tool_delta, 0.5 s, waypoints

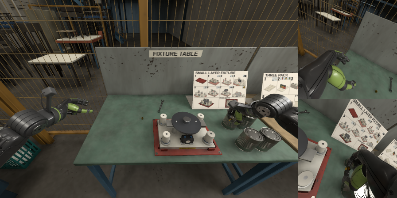R 427 427 383, 1 100 1, 24 -1 97, 2, tips 18 34 106, 19 57 108, 6 45 63, -10 43 56, -22 42 51. L -304 351 408, 61 57 55, 67 -1 -74, 63, tips 15 -8 124, 24 -86 126, 6 -86 125, -10 -40 66, -21 -39 59. Base. Camera 584, 0 60 80, 100 0 0

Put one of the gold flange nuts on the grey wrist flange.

R501499500500500500498t501504497i501492495m500500500r500500500l500500500 L500500499500500500501t500500500i500500500m500501500r500500500l500500500 B522616500
